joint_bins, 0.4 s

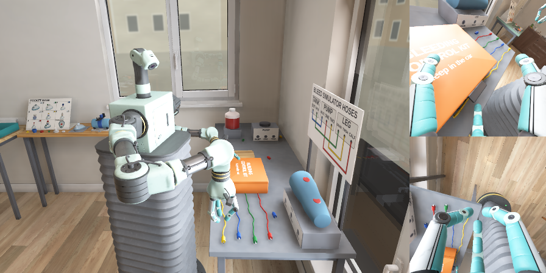R joints 82 58 -82 113 -131 113 17, 446 -304 238, 0 0 -100, -100 -1 0, 21, tips 0 -18 147, 16 9 147, -16 10 147. L joints -35 38 29 109 -92 73 -130, 313 354 120, 57 -70 -42, -19 -61 77, 142, tips 0 82 146, 71 -41 147, -71 -41 147. Torso joints 445. Base. Camera 633 -1063 828, -28 89 -35, 96 29 -3

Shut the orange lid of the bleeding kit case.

128 128 128 127 128 128 128 37 128 128 128 128 128 128 128 128 128 105 123 164 156 131 143 140 255 128 128 128 128 128 128 128 128 128 128 128 128 128
